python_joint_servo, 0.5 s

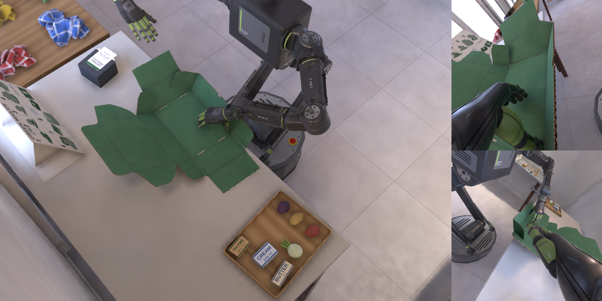R joints -23 113 19 92 149 -83 -84, 375 -375 1000, -6 2 -100, 1 100 2, 30, tips 55 104 74, 27 145 95, 4 154 102, -18 145 97, -39 121 88. L joints 92 49 -115 121 68 -31 16, 391 83 802, 1 -3 -100, -42 91 -3, 88, tips 14 5 124, 21 -98 125, 4 -99 125, -13 -99 121, -28 -98 106. Torso joints 345. Base. Camera 1149 892 2506, -36 -35 -87, -72 70 1
right.servo_j([-0.396, 1.969, 0.333, 1.598, 2.607, -1.442, -1.464])
right.gripper.move(0.030)
right.move_thumb(0.055, 0.104, 0.074)
right.move_index(0.027, 0.145, 0.095)
right.move_middle(0.004, 0.154, 0.102)
right.move_ring(-0.018, 0.145, 0.097)
right.move_little(-0.039, 0.121, 0.088)
left.servo_j([1.604, 0.857, -2.006, 2.113, 1.180, -0.545, 0.283])
left.gripper.move(0.088)
left.move_thumb(0.014, 0.005, 0.124)
left.move_index(0.021, -0.098, 0.125)
left.move_middle(0.004, -0.099, 0.125)
left.move_ring(-0.013, -0.099, 0.121)
left.move_little(-0.028, -0.098, 0.106)
torso.move(0.345)
base.move(0.000, 0.000, 0.000)

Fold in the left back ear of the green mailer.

right.move_middle(0.004, 0.153, 0.102)
right.move_ring(-0.018, 0.144, 0.097)
right.move_little(-0.040, 0.123, 0.085)
left.servo_j([1.574, 0.911, -1.995, 2.208, 1.074, -0.581, 0.364])
left.gripper.move(0.089)
left.move_thumb(0.016, 0.005, 0.125)
left.move_ring(-0.012, -0.099, 0.122)
left.move_little(-0.028, -0.099, 0.106)
